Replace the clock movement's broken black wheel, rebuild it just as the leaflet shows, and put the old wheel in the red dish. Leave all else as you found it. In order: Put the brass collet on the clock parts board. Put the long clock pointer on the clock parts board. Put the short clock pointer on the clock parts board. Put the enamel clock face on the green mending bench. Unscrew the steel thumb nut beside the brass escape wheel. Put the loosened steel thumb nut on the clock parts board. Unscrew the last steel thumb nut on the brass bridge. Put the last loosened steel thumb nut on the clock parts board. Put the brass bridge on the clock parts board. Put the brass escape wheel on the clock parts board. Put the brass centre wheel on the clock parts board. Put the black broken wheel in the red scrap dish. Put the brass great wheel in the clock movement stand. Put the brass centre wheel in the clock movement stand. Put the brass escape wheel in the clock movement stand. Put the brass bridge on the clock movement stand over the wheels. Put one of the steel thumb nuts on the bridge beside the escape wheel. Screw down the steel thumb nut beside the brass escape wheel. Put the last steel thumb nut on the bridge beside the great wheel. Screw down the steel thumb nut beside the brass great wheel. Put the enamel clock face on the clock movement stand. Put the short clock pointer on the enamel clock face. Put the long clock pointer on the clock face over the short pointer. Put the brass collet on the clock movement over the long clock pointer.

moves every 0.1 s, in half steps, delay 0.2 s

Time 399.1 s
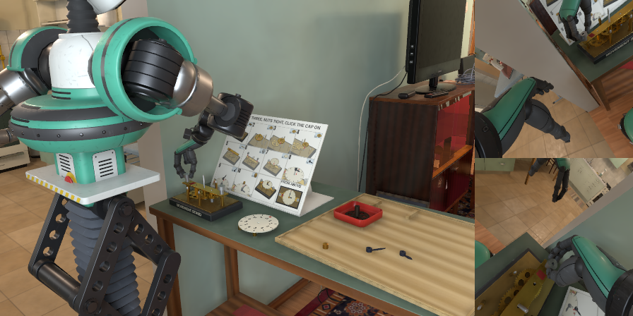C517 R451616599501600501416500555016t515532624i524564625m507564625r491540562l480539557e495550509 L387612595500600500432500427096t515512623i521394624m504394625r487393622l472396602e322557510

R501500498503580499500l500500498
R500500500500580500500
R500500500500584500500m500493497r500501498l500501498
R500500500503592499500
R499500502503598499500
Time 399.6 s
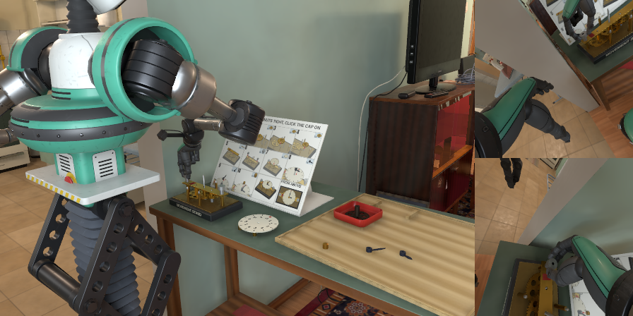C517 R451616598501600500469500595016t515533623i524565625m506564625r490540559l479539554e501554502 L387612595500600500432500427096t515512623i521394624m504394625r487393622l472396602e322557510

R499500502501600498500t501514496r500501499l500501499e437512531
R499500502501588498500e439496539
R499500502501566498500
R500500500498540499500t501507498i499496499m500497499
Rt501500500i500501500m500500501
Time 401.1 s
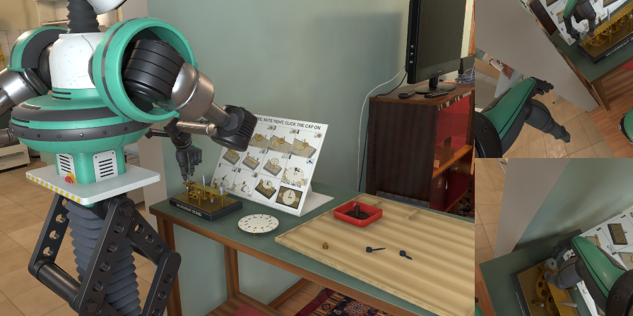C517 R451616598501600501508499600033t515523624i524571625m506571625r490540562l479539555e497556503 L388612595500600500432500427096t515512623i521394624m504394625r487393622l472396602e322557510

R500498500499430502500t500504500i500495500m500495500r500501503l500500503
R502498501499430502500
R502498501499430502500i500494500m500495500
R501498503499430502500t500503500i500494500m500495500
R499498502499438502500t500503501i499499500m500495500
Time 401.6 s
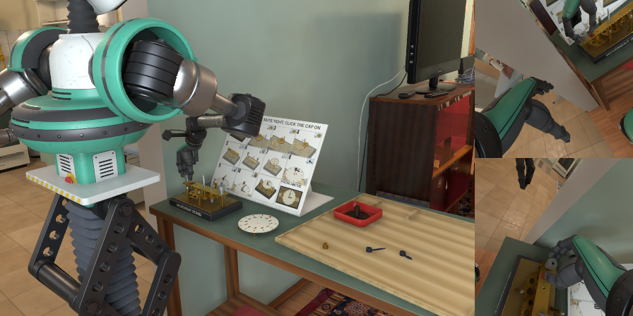C517 R452616598502600500445501583027t515525624i524568626m506568625r490540565l479539559e502550505 L388612595500600500432500427096t515512623i521394624m504394625r487393622l472396602e322557510

R498498499499454502500t500503500m500499499
R499500497501482503500t499504500m501501499
R499500497502514501500t499505500m501501500
R499500497500544500500
R499500497500568500500t501503499i500497499m500498500e528526463
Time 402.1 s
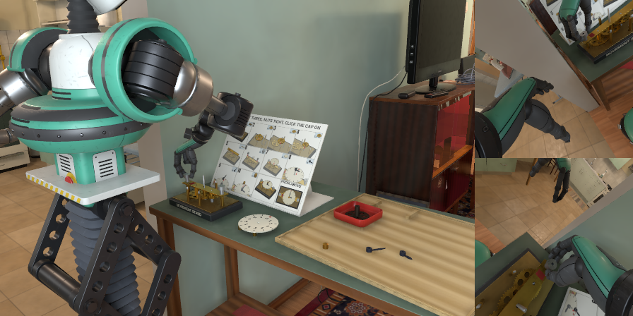C517 R451616599500600501414500551021t515530624i523566626m506565625r490541566l479539560e494550509 L387612595500600500432500427096t515512623i521394624m504394625r487393622l472396602e322557510

R499500497501580498500t502509497i500493498m499494498r500500498l500501498e515540461
R500498500501582498500t503515495i499491498m499491496r500500497l501500497
R499498502503584499500t503515495i499491498m499490496l501500497
R499498502503588499500t503515495i499490497r499500497l501500497
R497498501503594499500r499500497
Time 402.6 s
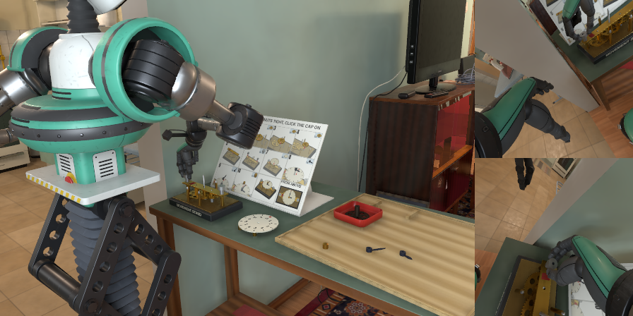C517 R451616598501600500457500590017t514533624i524565625m506565625r491541564l479539558e500556502 L388612595500600500432500427096t515512623i521394624m504394625r487393622l472396602e322557510

R497498501501600498500m500492497l500500498e450512522
R499498502501600498500t503516495i498491498r500501497l500500498e449488542
R499498502502584497500
R499498502502560497500r500501497l500501498
R500498500499536497500e467496518
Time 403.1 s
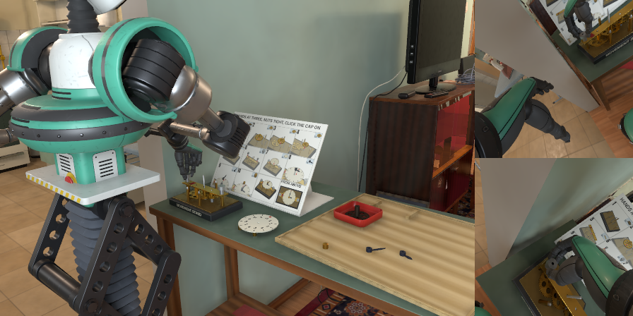C517 R451616598500600501543500591016t515532624i524564625m506563625r490541560l479539554e490560505 L388611595500600500432500427096t515512623i521394624m504394625r487393622l472396602e322557510

hold
Rt504516495i498492497m500493497r500501498l500501499
Rt503511497i499494498m500496498
R500498500500500500500r500501499l500501499
hold
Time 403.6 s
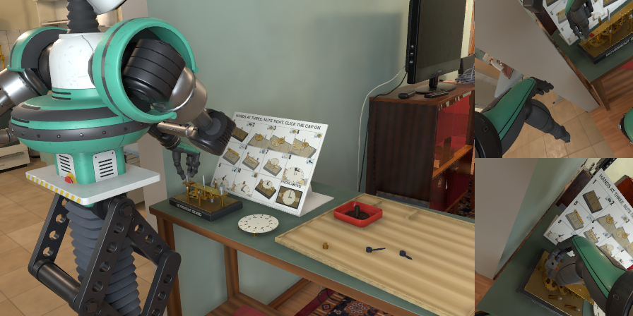C517 R451616598501600501567499574016t515532624i524564626m506563625r490542557l478541552e483560508 L388612595500600500432500427096t515512623i521394624m504394625r487393622l472396602e322557510

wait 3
R499498502500498500500t501508498i499496499m500497499
R499498502500494500500t500502500i500499500m500499500
R500498500500486500500t500499500i500501500m500501500
R500498500500474500500t500499500i500502500m500502500
R502498501500456500500t500498500i500502500m500502500
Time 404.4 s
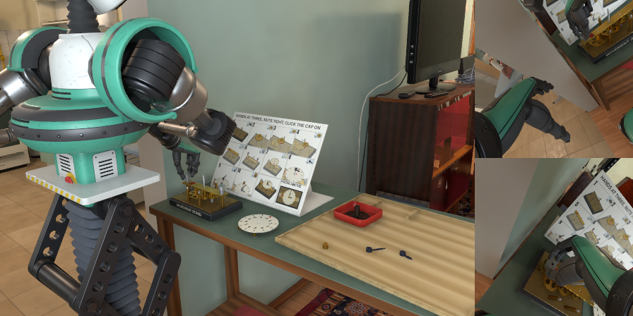C517 R451616598501600501565499576018t515531625i524565626m506563625r490543556l478542551e483560508 L388612595500600500432500427096t515512623i521394624m504394625r487393622l472396602e322557510

R503500499500440500500t500498500i500503500m500503500
R503500499499432502500t500493500i500506500m500507500r500499502l500499501e555484480
R503498499499430502500t500493500r500497503l501497503
R503498499499430502500i500503500m500504500r500498506l501498505
R503500499497430501500r500499504
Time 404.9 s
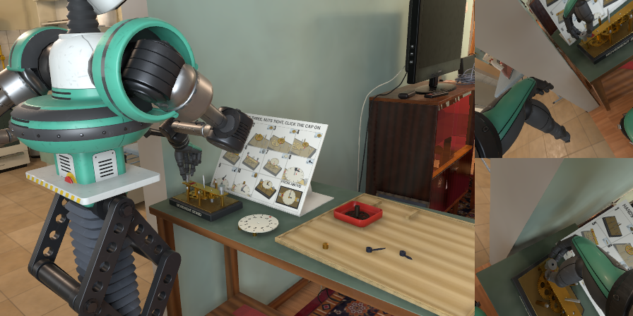C517 R451615599501600501521499598029t515525625i524570626m506570625r490542557l478541552e493558504 L388611595500600500432500427096t515512623i521394624m504394625r487393622l472396602e322557510

R503500499497428501500r500500503l500500502
R503500499499430502500t500505500i500496500m501498501r500500505l500500504e518468508
R502500501499430502500t500507500i500494500m501496501
R503498502499430502500i499494500m500495500
R502498501499430502500t500506500i499494500m500494500
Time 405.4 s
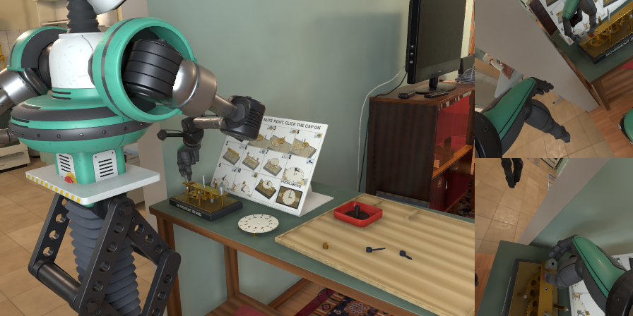C517 R451616598502600500456500590031t515525625i524570626m506571626r490540565l478539558e501551503 L388611595500600500432500427096t515512623i521394624m504394625r487393622l472396602e322557510

R500498500499432502500t500505500i500494500m500494500
R498500499501444503500t500505500i500498500m500494500
R498500499501464503500t500501499i500496499m500498499
R501500498500500500500t500508497i499494498m500497498r500500499
R501500498501532498500t501514495i499491497m500495497r500500497l501500497
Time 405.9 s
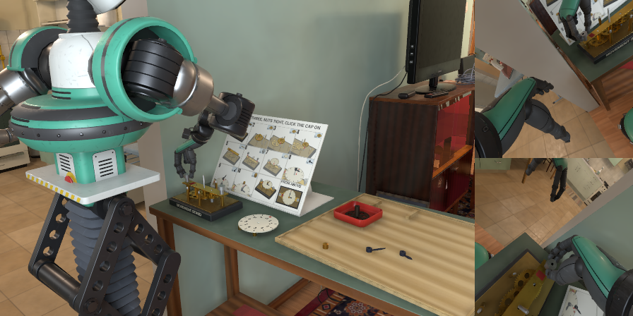C517 R451615599500600501414500551018t515531625i524565626m506563626r490540566l478539559e495550509 L387612595500600500432500427096t515512623i521394624m504394625r487393622l472396602e322557510

R501500498501556498500t501515496m500494498
R499500497500572500500t503515495i498491497m499493497r500500497e531516469
R501500498500578500500t504517495i498490497m499492497r500500497l501500497
R501500498500580500500r500500497e506524478
R500500500503582499500i498489497r500500497
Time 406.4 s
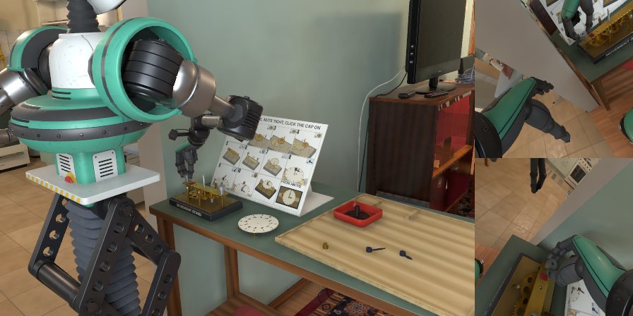C517 R451616598501600500443500582016t514533624i524564626m506563625r490540563l479539557e500551505 L388612595500600500432500427096t515512623i521394624m504394625r487393622l472396602e322557510

R498500499503588499500r500500497l500500498
R498500499501596498500
R497500501501600498500e444516526
R499500502501596498500r500501498l500501499e440498537
R499500502501576498500
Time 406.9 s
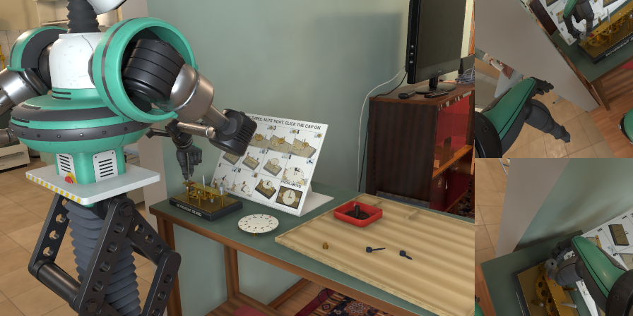C517 R451616598500600501522499598016t515533624i524564626m506563625r491540559l479539553e495559502 L388612595500600500432500427096t515512623i521394624m504394625r487393622l472396602e322557510

R499500502499554497500t503513496i499492498m500495498
R499500502499526497500t501505499i500498500m500498500r500500501
R500500500498504499500t501500500i500501500m500501500r500499501l500499501
R500500500498488499500t501499500i500502500m500502500
R500500500500474500500t501499500i500502500
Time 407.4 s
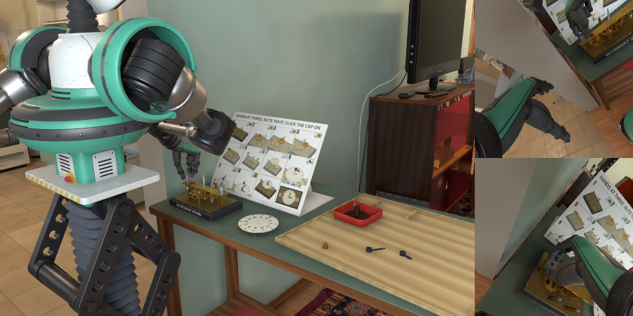C517 R451616599501600501566499575017t514531625i524564626m506563625r491540558l479540552e483560508 L387612595500600500432500427096t515512623i521394624m504394625r487393622l472396602e322557510

R500500500500456500500t500498500i500503500m500503500e543494485
R503500499498440499500t500494500i500505500m500506500r500500501l500500501
R503500499497432501500t500492500i500506500m500508500r500500503l500500502
R503498499499428502500m500505500l500501504e551480483
R503498499499428502500r499501505l500500503
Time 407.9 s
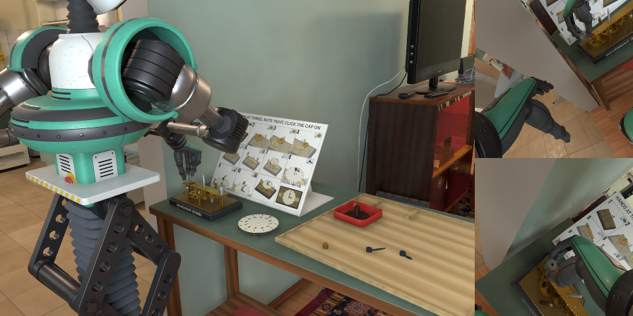C517 R451616599501600501534499594028t514526625i524569626m506568625r491540559l478539553e491558506 L387612595500600500432500427096t515512623i521394624m504394625r487393622l472396602e322557510

R503498499499430502500i500500499l500500503
R501500498499430502500r500501503
R503500499499430502500t501505500i500495500m501497500r500500502l501500502
R502498501499430502500t501506500m501495500r500500502
R502498501499430502500t500506500i499495500m500495500
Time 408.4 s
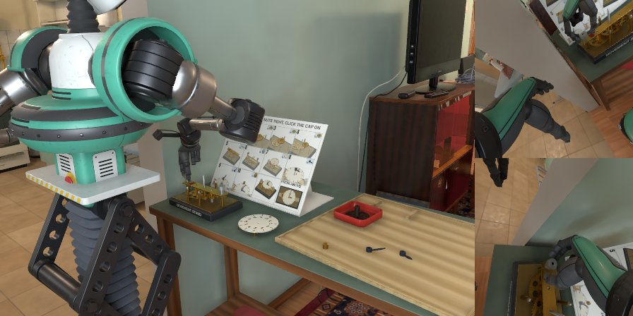C517 R451616598501600501468500595035t515522625i524571625m506572625r490540565l478539558e501553503 L388612595500600500432500427096t515512623i521394624m504394625r487393622l472396602e322557510

R501498503499428502500t500505500i499493500m500495500
R499498502499432502500t500505500m500495500
R498498499499446502500t500505500i500499500m500495500
R500500500500462500500t500505500i500500499m500499500
R501500498500480500500t500504499i500494499m500498499
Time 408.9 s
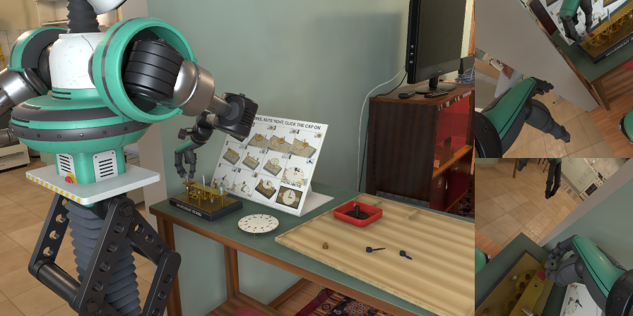C517 R451615599501600501418500558019t515530625i524565626m506564626r490540566l479539559e497550508 L387612595500600500432500427096t515512623i521394624m504394625r487393622l472396602e322557510

Rt501510497i499490498m500495498r500500497l500500498
R501498498500498500500t501511496i499489498m500494498
Rt502513495i498490497m500493497r500500497l501500497
Rt502515495i498490497m500493497r500500497
R501498498500504500500t502516494i498489496m500492496r500500497l501501498
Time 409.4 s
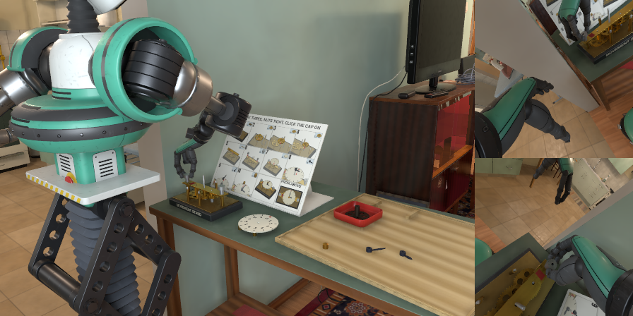C517 R451616599501600501411500546016t515532624i524564626m506563625r490540564l479539557e493550510 L388612595500600500432500427096t515512623i521394624m504394625r487393622l472396602e322557510

R500500500500520500500t502516495m500493497r500500497l500500498
R500500500501538498500r500500497l500500498e533496482
R501500498501558498500t502514496i498491498m499495498l500500498
R501500498500572500500t503512497i498493498m499496499r500501497l500501498e532516468
R501498498502578501500t503513496i498491497m500495498l500501498
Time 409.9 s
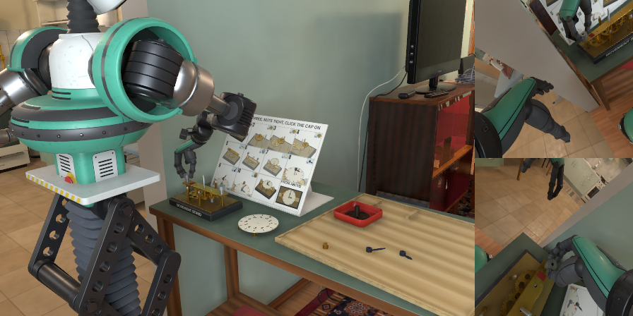C517 R451616599501600501422500563016t514532624i524563626m507563625r490540559l479540554e496550508 L387612595500600500432500427096t515512623i521394624m504394625r487393622l472396602e322557510

R501500498503580499500t503515496i498490497m500493498e506524478
R501500498501582498500t503516495i498489497m500492497r499501499l500501499
R500500500501590498500
R500500500503596499500i498488496r500501499
R500500500503600499500m500493497r500502499
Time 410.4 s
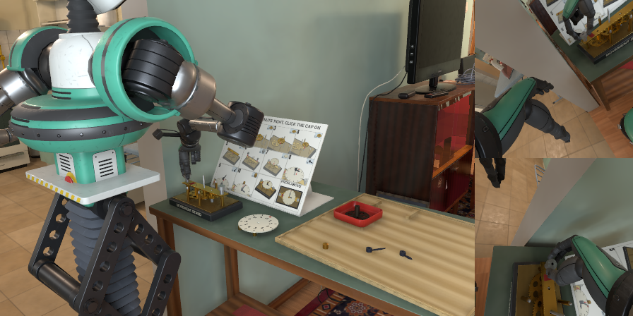C517 R451616598500600500485500599016t515532624i524564626m506563625r490541557l478541551e500554502 L387612595500600500432500427096t515512623i521394624m504394625r487393622l472396602e322557510

R497500501501598498500e431512532
R497500501501578498500e446490538
R500500500501554498500t502512496i498492497m500495498
R500500500499526497500t501504499i499497499m500498499
R500500500499504497500t501500500i500501500m500501500
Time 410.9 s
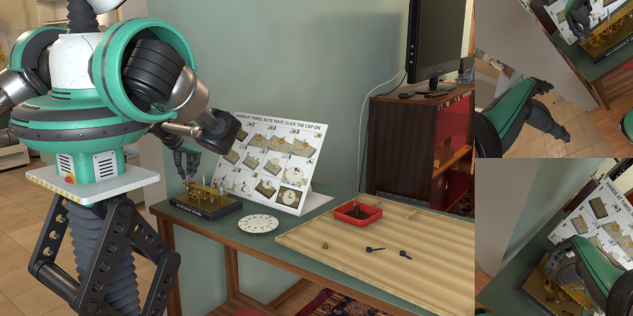C517 R451616599500600501561499579016t515532624i524563626m506562625r490543556l478542551e486559507 L387612595500600500432500427096t515512623i521394624m504394625r487393622l472396602e322557510

R500500500500488500500t501499500i500502500m500502500
R500500500500476500500t501499500i500502500m500502500
R500500500498456499500t500498500i500502500m500502500
R503498499498438499500t500495500i500505500m500506500r500499501l500499501e555488480
R503498499499430502500t500493500i500507500m500509500r500498504l500500503
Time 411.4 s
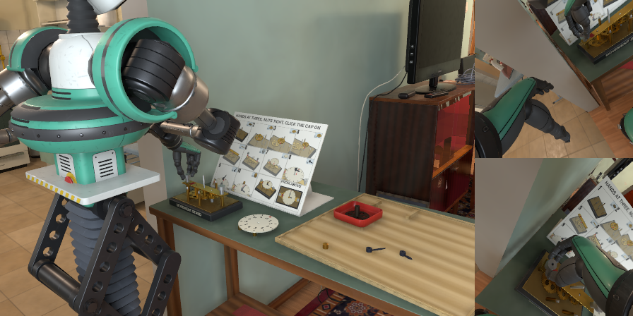C517 R451616599501600501556499583021t515530624i524566626m506565625r490543556l478542551e485559508 L388612595500600500432500427096t515512623i521394624m504394625r487393622l472396602e322557510

R503498499499430502500t500494500i500505500m500506500l500499503
R503498499499430502500m500502500r500499507l501497504e544476488
R503498499499430502500r500499505l501498504
R502500501499430502500r500499505l501499503
R502500501499430502500t500504500i499496499m500498500l500500503
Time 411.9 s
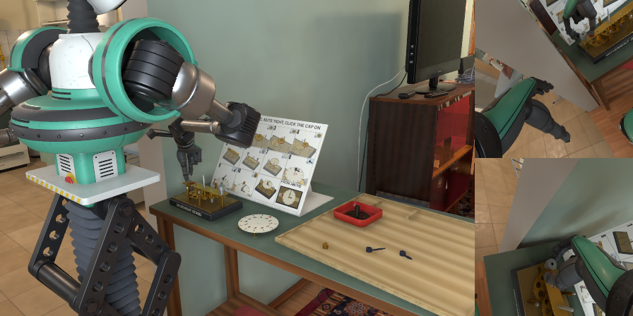C517 R451616598501600500494500600035t515522624i524572626m506573625r490541562l478539556e498555503 L388612595500600500432500427096t515512623i521394624m504394625r487393622l472396602e322557510

R502500501499430502500t500505500i499493499m500496500r500500502
R502498501499430502500t500505500i500494500m500496500
R501498503499430502500t500504500i500496500m500496500
R501498503499432502500t500504500i500501500m500496500
R499500502499444502500t500504500m500496500
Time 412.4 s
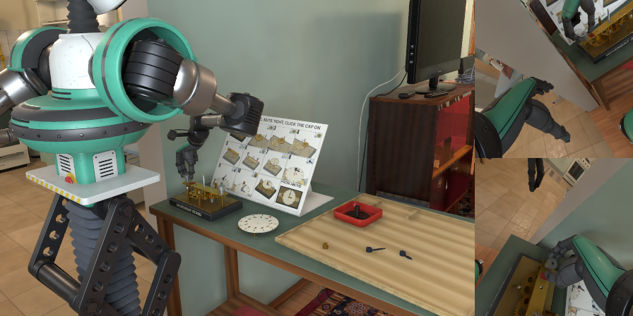C517 R451616599502600500435501576025t515527624i524566625m506568625r490540566l478539559e501549505 L388612595500600500432500427096t515512623i521394624m504394625r487393622l472396602e322557510

R498500499502464501500t500504500m500496500
R498498499502498501500t500504500m500496500
R501500498500532500500t500501500m501500500
R499500497500558500500t500507498i500497500m500498499r500500499l501501499
R498500496500574500500t502514496i499494499m500495498r500500497l501501498e528526463
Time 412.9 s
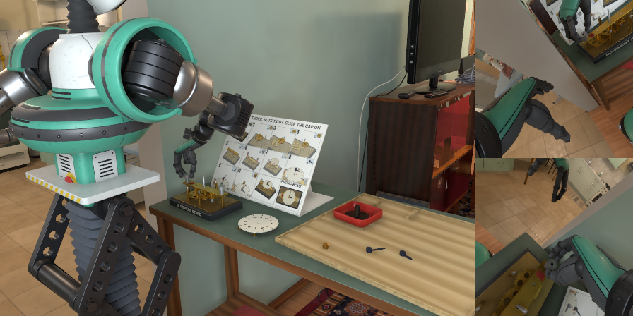C517 R451616599501600501416500555020t515530625i524568625m506563625r490540566l478539559e494550509 L387612595500600500432500427096t515512623i521394624m504394625r487393622l472396602e322557510

R497500498503582499500t502516494i499492498m499492496l501500497e510542462
R498498499503584499500t504515495r500500497l501500497
R497498501503584499500t504515495i499492498m499491497r500500497
R497498501501590498500m500491497r500500497l500500498
R496498500501598498500r500500497l500500498e452526512
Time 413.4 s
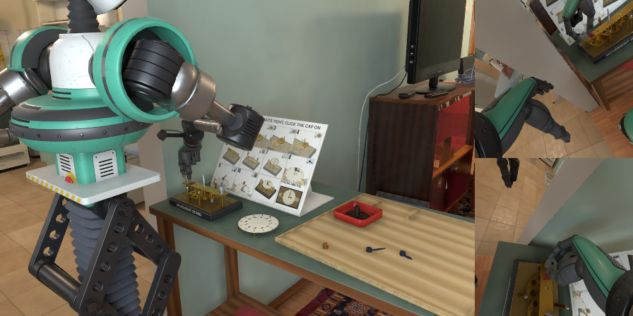C517 R452616598500600501472500596016t514534624i523566625m506563624r490540563l479539556e500556501 L388612595500600500432500427096t515512623i521394624m504394625r487393622l472396602e322557510

R496498502503600499500t503516495m500493497r500500497l500500498e445508528
R496498502503594499500e444488542
R496498502501572498500r500501498l500501498
R496498502499548497500
R499498502499524497500
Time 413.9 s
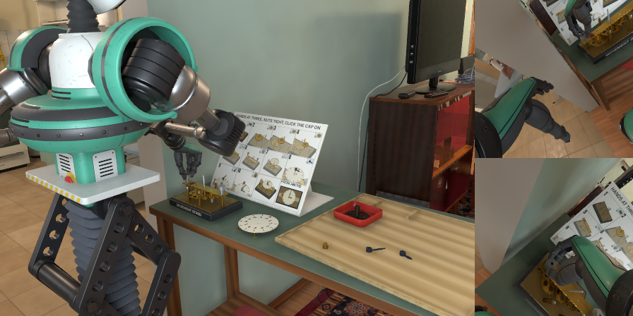C517 R451616598500600501555499584015t514533624i523565625m506562624r490540559l479540553e488560505 L388611595500600500432500427096t515512623i521394624m504394625r487393622l472396602e322557510

Rr499501499l500501499
hold
hold
R499498502500498500500t503511497i499496499m500495499
R499498502500494500500t501503500i500499500m500499500
R499498502500486500500t500499500i500501500m500501500
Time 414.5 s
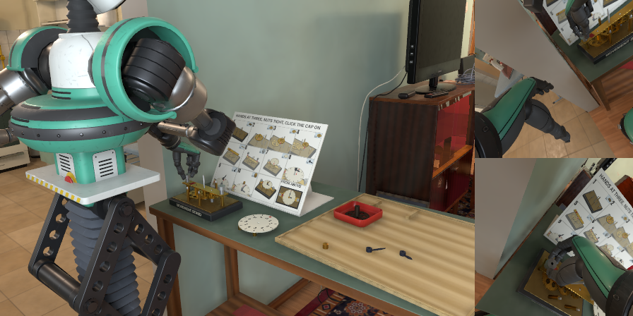C517 R451616598501600501567499574015t514533624i523565625m506562625r490542557l478541551e482560508 L388611595500600500432500427096t515512623i521394624m504394625r487393622l472396602e322557510

R499498502500474500500t500499500i500501500e525494496
R501500503498456499500t500498500i500502500m500502500
R502500501498440499500t500498500i500503500m500503500
R503498499500432500500t500492500i500507500m500507500r500500502l500499501
R504498498499430502500t501491499i500505500m500508500r500499504l501497503e554480482
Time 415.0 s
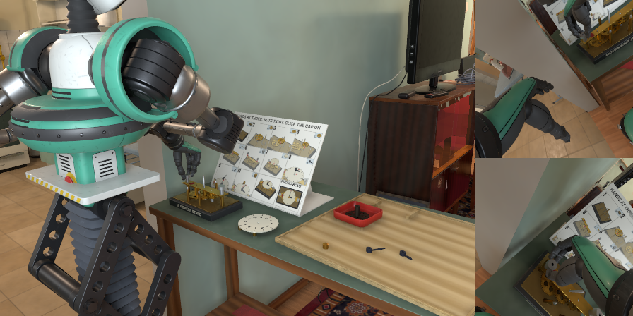C517 R451616599501600501545499589021t514529625i523567625m506565625r490542557l478541551e488559507 L387612595500600500432500427096t515512623i521394624m504394625r487393622l472396602e322557510

R504500498499428502500t501494500i500502500m500505500l501498505
R503500499499428502500t501498500r500499506
R502500501497430501500l500500502
R502500501497430501500t500504500i500498500m501498500r500500504l500500504
R502500501499430502500t500506500i500495500m501495500
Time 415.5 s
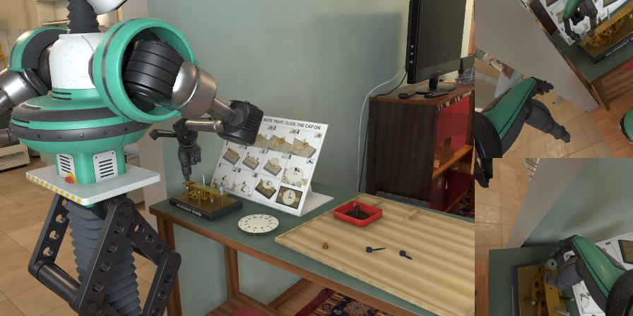C517 R451616598501600501481500598036t515521624i523572625m506572625r490540563l479539556e500554503 L388612595500600500432500427096t515512623i521394624m504394625r487393622l472396602e322557510

R503498502499430502500
R503498502499430502500t500505500i500495500m500495500
R501498503499432502500t500504500i500495500m500495500
R497500501499444502500t500504500i501500500m500495500
R498500499502464501500t500504500i500501500m500495500
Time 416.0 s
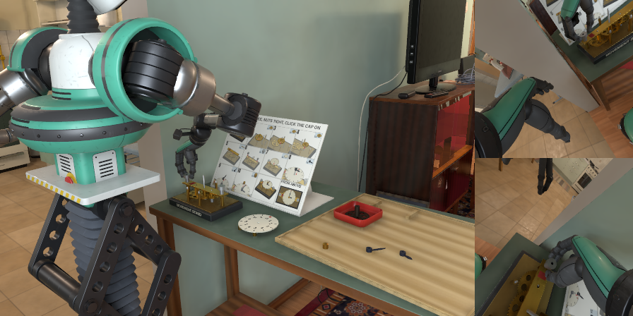C517 R452616599501600501425501566023t515528624i523567626m507566625r490540566l478539559e499550506 L388612595500600500432500427096t515512623i521394624m504394625r487393622l472396602e322557510

R501500498502498501500t500499500i500499500m499500500
R501500498500530500500t500506498i499495499m500498499r500500499l501500499e524496486
R501500498500554500500t501513496i499492498m500495497r500500497l501500497
R501500498500568500500t502517495i499491498m500492497e537498475
R499500497500574500500r500500497l501500497
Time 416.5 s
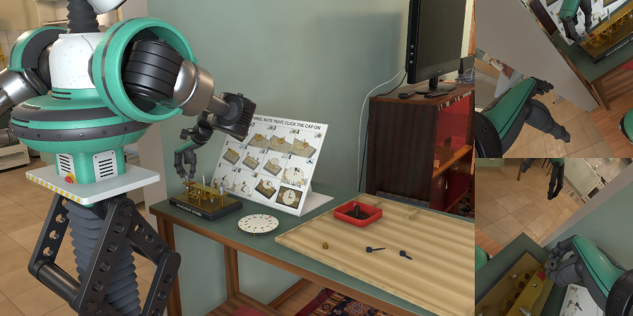C517 R451616599501600501422500562018t514531624i524565625m506563625r490540565l479539559e496550508 L388611595500600500432500427096t515512623i521394624m504394625r487393622l472396602e322557510

R499498497501576498500i499491497m499492497r500500497l501501497
R498498499503578499500
R498500499503584499500t504514495r500500497l500500498
R498498499502588501500t504515495l500500498
R497498501501574498500r500501497
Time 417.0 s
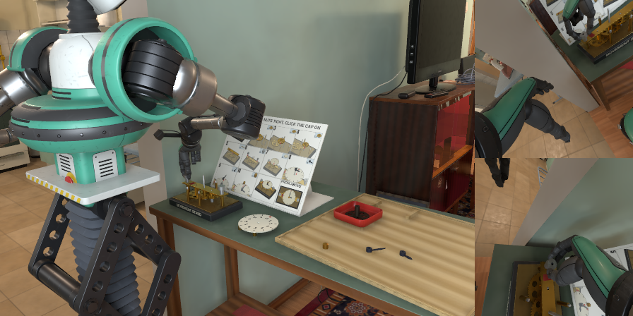C517 R451616598501600501481499598015t514532624i524564625m506562625r490540561l479540554e502551504 L388612595500600500432500427096t515512623i521394624m504394625r487393622l472396602e322557510

R497498501501552498500
R499498502501526498500r500501498l500501499
hold
R500498500498502499500
Ri498491498r500501499l500501499
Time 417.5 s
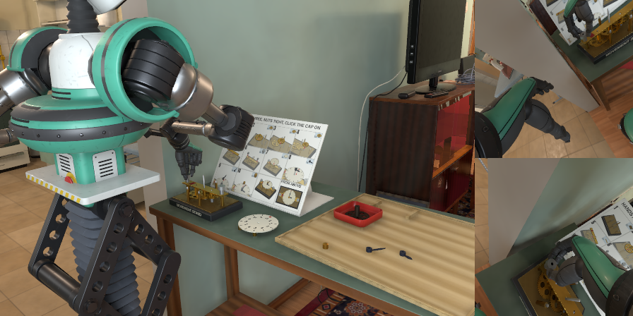C517 R451616598501600502529498596015t514532624i524564625m506562625r490541557l479540552e494557504 L388612595500600500432500427096t515512623i521394624m504394625r487393622l472396602e322557510

R499498502500500500500t504510497i498494498m500496498
Rr500501499l500501499
Rt503508498i499495499m500497499
R500498500500498500500t501503499i500498500m500499500
R500498500500494500500t499500500i501500500m500501500l500499501
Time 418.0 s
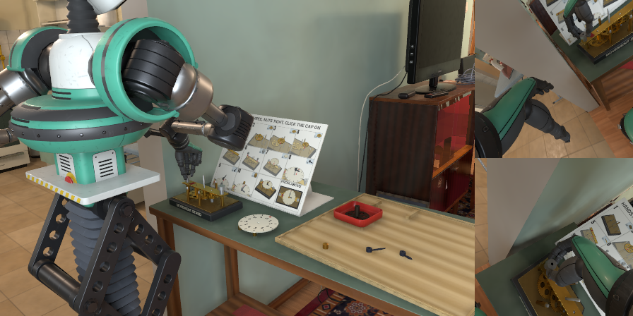C517 R451616598501600501529499596016t515531624i523564625m506562625r490542556l478542551e494557505 L388612595500600500432500427096t515512623i521394624m504394625r487393622l472396602e322557510

R497500501500488500500t500499500i500501500m500501500r500499501
R497500501500480500500t500499500i500502500m500502500
R500500500498464499500t500498500i500503500m500503500
R501500498498450499500t500495500i500506500m500506500r500500501l501500501
R503500499499444502500t501493500m500508500r500499504e530476496
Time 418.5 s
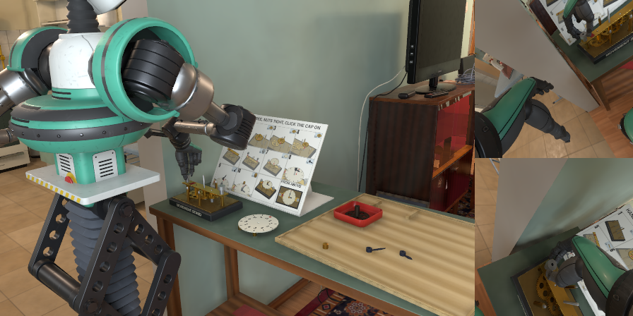C517 R451616599501600501517499599021t514529624i524566625m506564625r490541557l478541552e495556504 L388612595500600500432500427096t515512623i521394624m504394625r487393622l472396602e322557510

R502500501499444502500r500499503l501499505
R504500500499444502500m500503500r500499506l500499504
R501500498499442502500
R502498501499442502500r500500504l500500502
R502500501499444502500t500503500i500497500m501498500r500500503l501499503
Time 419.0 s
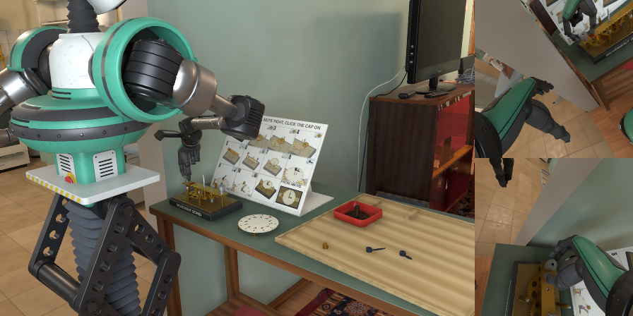C517 R451616599501600501465500594034t515522624i524571625m506572625r491540563l478540556e501551504 L388612595500600500432500427096t515512623i521394624m504394625r487393622l472396602e322557510

R502498501500444500500t500505500i500495500m501496500
R500500500500442500500i500494500m500496500l500500502
R500498500499442502500t500504500i500494500m500495500
R500500500499444502500t500503500i500494500m500495500
R500500500500454500500t500503500i500494500m500495500
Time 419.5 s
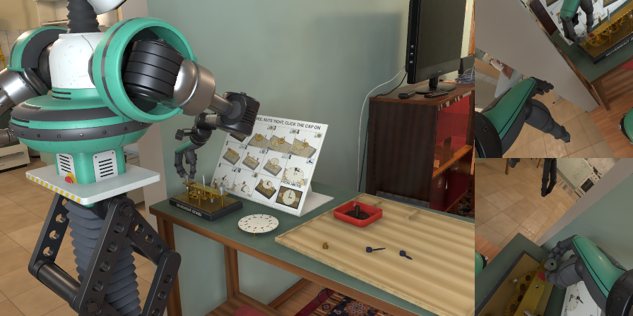C517 R451616599501600501422500563025t515526624i524566626m506568625r491540566l479539559e498549507 L388612595500600500432500427096t515512623i521394624m504394625r487393622l472396602e322557510

R500500500501472498500t500504500i500499499m500495500
R503500499501504498500t500499500m500495500
R503500499498536499500t500501500i499498499m499500500
R504500498498562499500t500507498i499493499m500498498r500501499l500500499e553496471
R502502497501576498500t501514496i499491498m500494497r500500497l501500497e552502465
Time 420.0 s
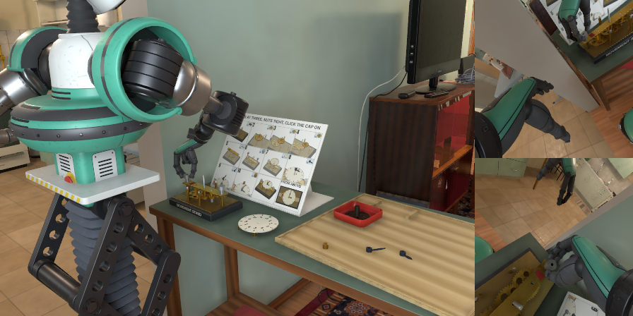C517 R451616599501600501411500546020t515528624i524564625m507562626r491540566l479539560e491549511 L387612595500600500432500427096t515512623i521394624m504394625r487393622l472396602e322557510

R499502497503576499500t502517495i498489497m500490496e531524462
R500500500503564502500r500500497l501500497
R500498500502548501500r500500497
R500498500501524498500t503513496i498492497m499492496l500500498
Rt502511497i499493498m499493497r499500497l500500498
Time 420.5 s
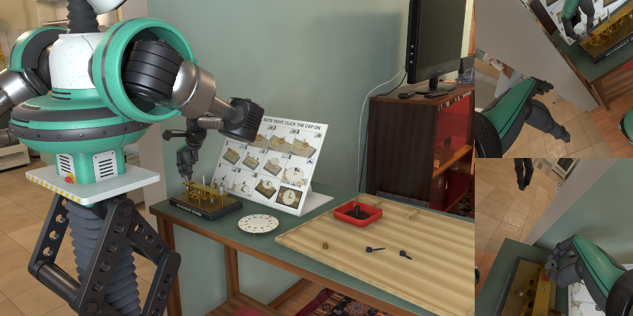C517 R451616599500600501454499589016t514531624i524561625m507563625r491540563l479539556e501552504 L387612595500600500432500427096t515512623i521394624m504394625r487393622l472396602e322557510

Rt502510497l500501498
Rm500494498r500500497l500501498
Rr500501497l500501498
R503500499500502500500
R501500498500518500500
